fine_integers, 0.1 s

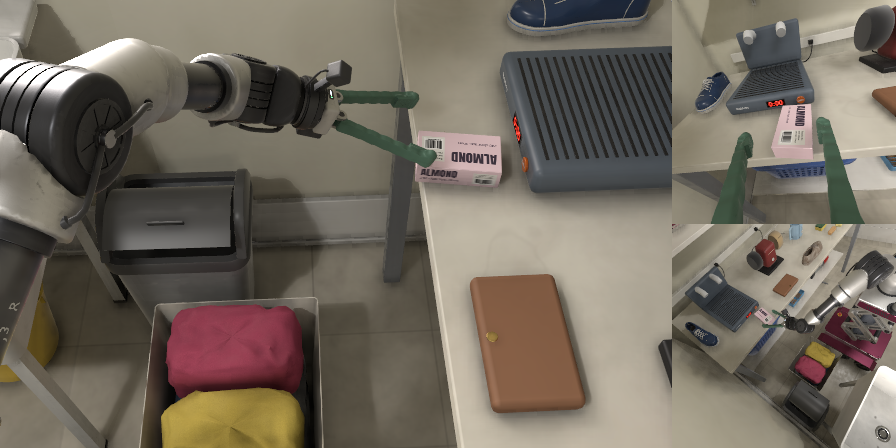R 532 615 952, 90 9 -43, 10 -99 -1, 96. Camera 387 -91 1708, 2 59 -81, 100 -5 0
53248,61509,95176,-26005,-1250,-16474,9600

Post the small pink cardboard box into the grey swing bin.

52330,61681,94685,-26626,757,-17205,9600
